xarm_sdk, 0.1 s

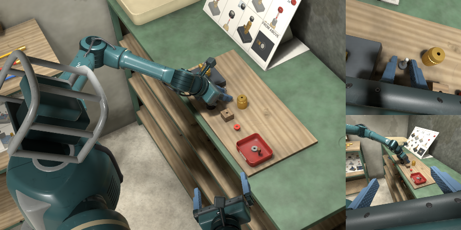R 379 -160 1111, 29 94 -20, 93 -22 30, 110. L 582 316 881, 68 10 -72, 14 -99 0, 27. Base. Camera 131 -912 2277, 14 65 -75, 94 -33 -11
right.set_servo_cartesian([378.8, -160.1, 1111.1, 123.2, -68.7, 131.4])
right.set_gripper_position(850)
left.set_servo_cartesian([582.1, 316.3, 880.8, -180.0, -43.7, 8.2])
left.set_gripper_position(209)
base.move(0.0, 0.0, 0.0)

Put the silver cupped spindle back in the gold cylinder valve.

left.set_servo_cartesian([582.0, 316.1, 880.2, -180.0, -43.9, 8.2])
left.set_gripper_position(84)
